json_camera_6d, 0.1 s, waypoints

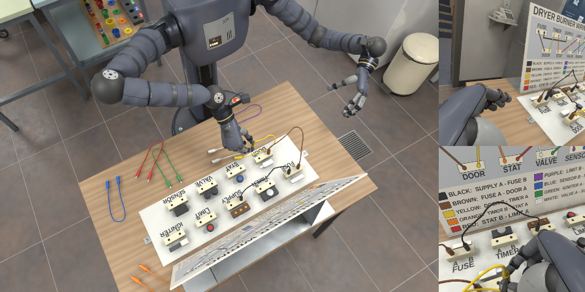R 109 -1 1135, 62 27 74, -7 95 -30, 1, tips 16 34 124, 16 57 126, 7 44 67, -10 42 59, -21 40 54. L 422 -164 1182, -74 52 43, -27 -81 53, 96, tips 15 12 123, 21 -106 124, 4 -106 125, -13 -107 122, -28 -104 102. Camera 1131, -4 -46 -89
{"right": {"position": [0.109, -0.001, 1.135], "rotation": [0.782, -0.130, -0.610, -0.072, 0.953, -0.295], "gripper": 0.001, "thumb": [0.016, 0.034, 0.124], "index": [0.016, 0.057, 0.126], "middle": [0.007, 0.044, 0.067], "ring": [-0.010, 0.042, 0.059], "little": [-0.021, 0.040, 0.054]}, "left": {"position": [0.422, -0.164, 1.182], "rotation": [-0.622, -0.275, -0.733, -0.267, -0.806, 0.529], "gripper": 0.096, "thumb": [0.015, 0.012, 0.123], "index": [0.021, -0.106, 0.124], "middle": [0.004, -0.106, 0.125], "ring": [-0.013, -0.107, 0.122], "little": [-0.028, -0.104, 0.102]}}

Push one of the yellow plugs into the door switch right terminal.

{"right": {"position": [0.128, 0.019, 1.170], "rotation": [0.782, -0.130, -0.610, -0.072, 0.953, -0.295], "gripper": 0.000, "thumb": [0.016, 0.040, 0.123], "index": [0.017, 0.051, 0.124], "middle": [0.007, 0.044, 0.067], "ring": [-0.010, 0.041, 0.060], "little": [-0.021, 0.040, 0.054]}, "left": {"position": [0.422, -0.165, 1.182], "rotation": [-0.625, -0.267, -0.734, -0.268, -0.810, 0.522], "gripper": 0.096, "thumb": [0.015, 0.012, 0.123], "index": [0.021, -0.106, 0.124], "middle": [0.004, -0.106, 0.125], "ring": [-0.013, -0.107, 0.122], "little": [-0.028, -0.104, 0.102]}}
